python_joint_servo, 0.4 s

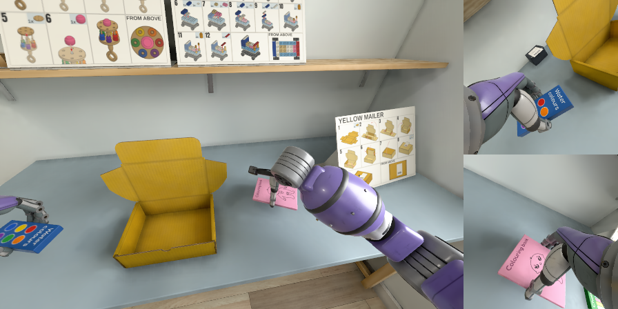R joints 71 38 -43 117 21 -102 68, 537 -189 70, 2 1 -100, 91 -41 1, 96, tips 14 -10 124, 21 104 125, 4 105 125, -12 105 121. L joints 83 107 -63 117 95 -39 1, 415 434 133, 0 -1 -100, -98 20 0, 50, tips 15 -14 124, 21 -79 125, 4 -80 125, -12 -80 122. Torso joints 362. Base. Head -6 36. Camera 193 -9 477, 81 -8 -58, -10 -99 0
right.servo_j([1.244, 0.669, -0.749, 2.035, 0.374, -1.780, 1.185])
right.gripper.move(0.096)
right.move_thumb(0.014, -0.010, 0.124)
right.move_index(0.021, 0.104, 0.125)
right.move_middle(0.004, 0.105, 0.125)
right.move_ring(-0.012, 0.105, 0.121)
left.servo_j([1.448, 1.863, -1.107, 2.035, 1.653, -0.680, 0.011])
left.gripper.move(0.050)
left.move_thumb(0.015, -0.014, 0.124)
left.move_index(0.021, -0.079, 0.125)
left.move_middle(0.004, -0.080, 0.125)
left.move_ring(-0.012, -0.080, 0.122)
torso.move(0.362)
base.move(0.000, 0.000, 0.000)
head.move(-0.100, 0.621)

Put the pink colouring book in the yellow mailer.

right.servo_j([1.248, 0.650, -0.798, 2.267, 0.446, -1.858, 1.142])
right.gripper.move(0.085)
right.move_thumb(0.014, 0.022, 0.128)
right.move_index(0.021, 0.085, 0.129)
right.move_middle(0.005, 0.097, 0.125)
right.move_ring(-0.012, 0.100, 0.123)
left.servo_j([1.447, 1.862, -1.107, 2.035, 1.650, -0.680, 0.013])
left.gripper.move(0.035)
left.move_thumb(0.015, -0.031, 0.122)
left.move_index(0.021, -0.067, 0.123)
left.move_middle(0.004, -0.075, 0.124)
left.move_ring(-0.012, -0.079, 0.121)
head.move(-0.098, 0.620)
